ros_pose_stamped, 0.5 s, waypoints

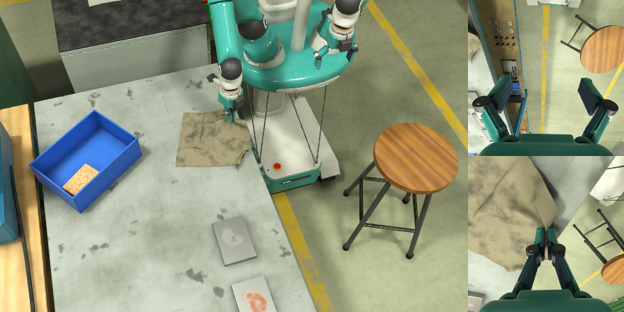R 362 -372 916, 0 0 -100, -48 88 0, 2. L 434 -63 1151, 0 0 -100, 0 100 0, 96. Camera 1357 -680 2222, -53 17 -83, 30 96 1
right_pose: {position: {x: 0.3616, y: -0.3720, z: 0.9159}, orientation: {x: 0.248, y: -0.969, z: 0.000, w: 0.003}}
right_gripper: {position: 0.0021}
left_pose: {position: {x: 0.4343, y: -0.0634, z: 1.1512}, orientation: {x: 0.000, y: -1.000, z: 0.000, w: 0.001}}
left_gripper: {position: 0.0960}

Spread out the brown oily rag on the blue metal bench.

right_pose: {position: {x: 0.3524, y: -0.3246, z: 0.9161}, orientation: {x: 0.135, y: -0.991, z: -0.001, w: 0.003}}
right_gripper: {position: 0.0000}
left_pose: {position: {x: 0.4342, y: -0.0634, z: 1.1512}, orientation: {x: 0.000, y: -1.000, z: 0.000, w: 0.000}}
